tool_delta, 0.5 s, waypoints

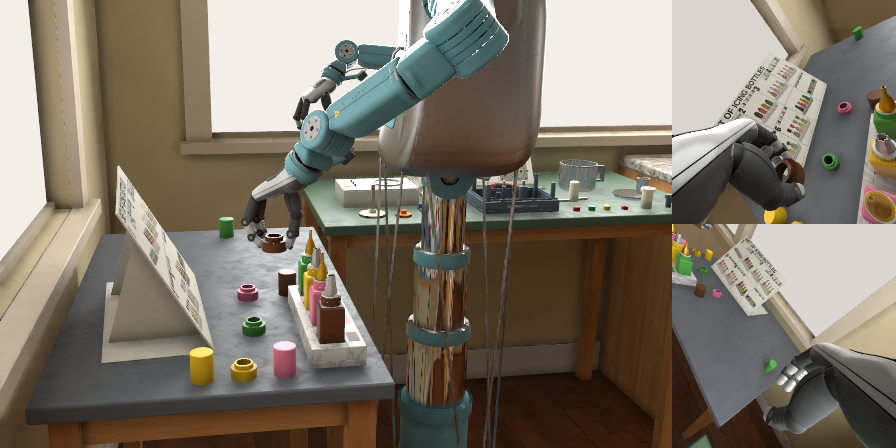R -55 310 2113, 0 100 0, -87 0 -49, 35, tips 16 22 124, 21 72 126, 4 72 125. L -103 387 1302, 0 100 0, 92 0 -39, 33, tips 16 -21 124, 22 -68 125, 4 -71 125. Base. Camera 588, 0 26 96, 100 -1 0

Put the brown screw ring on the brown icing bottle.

R500500500500500500501t500499500 L497593515499500496485t501472492i499516495m500512496 B500500500
